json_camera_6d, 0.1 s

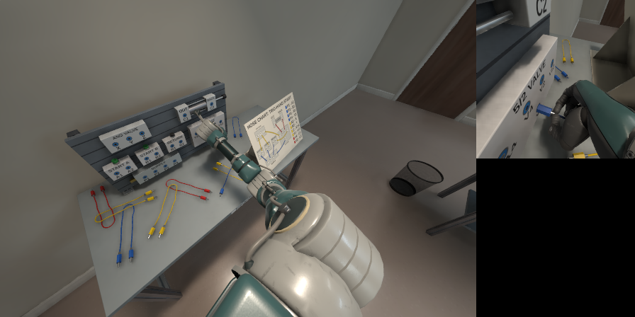R -131 -105 864, -39 34 86, 75 -43 51, 0, tips 17 38 106, 19 53 108, 7 44 65, -10 42 58, -22 41 53. Base. Head -50 48. Camera 1446, 0 -67 -75
{"arm": {"position": [-0.131, -0.105, 0.864], "rotation": [-0.543, -0.836, 0.084, 0.745, -0.433, 0.507], "gripper": 0.000, "thumb": [0.017, 0.038, 0.106], "index": [0.019, 0.053, 0.108], "middle": [0.007, 0.044, 0.065], "ring": [-0.010, 0.042, 0.058], "little": [-0.022, 0.041, 0.053]}, "base": [0.000, 0.000, 0.000], "head": [-0.874, 0.836]}

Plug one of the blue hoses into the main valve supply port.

{"arm": {"position": [-0.130, -0.105, 0.863], "rotation": [-0.542, -0.837, 0.083, 0.746, -0.433, 0.507], "gripper": 0.013, "thumb": [0.017, 0.026, 0.108], "index": [0.017, 0.068, 0.108], "middle": [0.007, 0.044, 0.070], "ring": [-0.010, 0.040, 0.065], "little": [-0.021, 0.039, 0.059]}, "base": [0.000, 0.000, 0.000], "head": [-0.872, 0.837]}
